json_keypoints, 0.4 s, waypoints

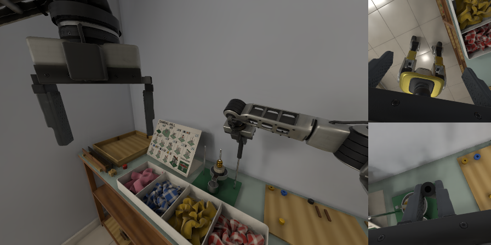R 543 -432 1138, 31 -54 -78, -87 -50 0, 19. L 340 31 1315, 0 0 -100, 0 -100 0, 110. Base. Camera 129 -27 1388, 91 -28 -30, -29 -96 0
{"right": {"points": [506.5, -367.7, 1232.3, 560.2, -422.8, 1138.2, 526.5, -442.0, 1138.2]}, "left": {"points": [340.1, 31.2, 1435.3, 340.1, -33.8, 1315.3, 340.2, 96.2, 1315.4]}, "base": [0.0, 0.0, 0.000]}

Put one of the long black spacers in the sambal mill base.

{"right": {"points": [506.5, -367.5, 1219.3, 552.1, -427.3, 1125.2, 534.8, -437.3, 1125.3]}, "base": [-0.2, 0.0, 0.000]}
